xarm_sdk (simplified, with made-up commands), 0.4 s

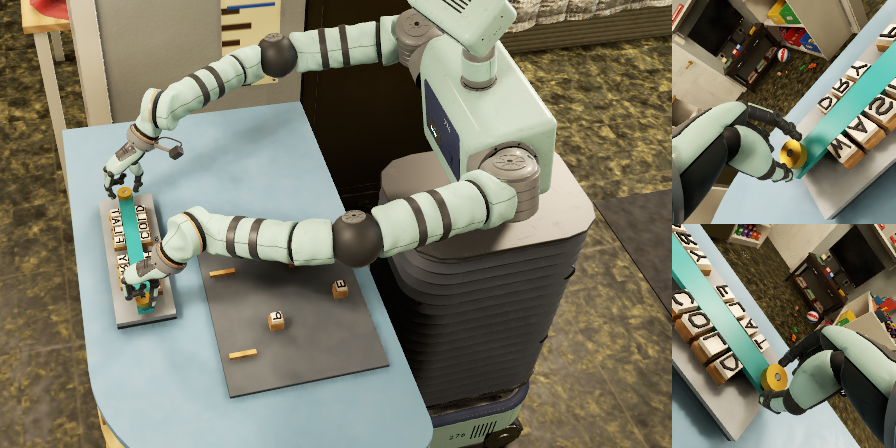R 743 -154 56, 1 0 -100, 98 22 1, 22, tips 13 15 104, 13 63 105, 6 36 63. L 741 137 58, 0 0 -100, -100 6 0, 6, tips -3 -26 104, 28 -53 105, 5 -37 59. Base. Camera 764 1157 1308, -25 -65 -72, -96 28 8
right.set_servo_cartesian([742.9, -153.5, 56.1, 179.4, -0.1, 102.5])
right.set_gripper_position(227)
right.move_thumb(12.7, 15.5, 104.2)
right.move_index(13.0, 63.1, 105.5)
right.move_middle(5.5, 36.2, 62.6)
left.set_servo_cartesian([741.3, 137.1, 58.2, -179.8, -0.1, -93.4])
left.set_gripper_position(68)
left.move_thumb(-3.2, -26.0, 104.1)
left.move_index(27.6, -52.6, 105.4)
left.move_middle(5.5, -37.4, 58.5)
base.move(0.0, 0.0, 0.0)

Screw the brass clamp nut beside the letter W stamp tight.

right.set_servo_cartesian([743.1, -153.6, 56.0, 179.4, -0.1, 102.4])
right.set_gripper_position(233)
right.move_thumb(12.5, 15.3, 104.2)
right.move_middle(5.5, 36.7, 62.0)
left.set_servo_cartesian([741.5, 137.2, 57.7, -179.8, -0.1, -93.4])
left.set_gripper_position(209)
left.move_thumb(9.1, -16.3, 104.3)
left.move_index(15.8, -62.1, 105.3)
left.move_middle(5.5, -37.4, 58.6)
base.move(-0.1, 0.0, 0.0)
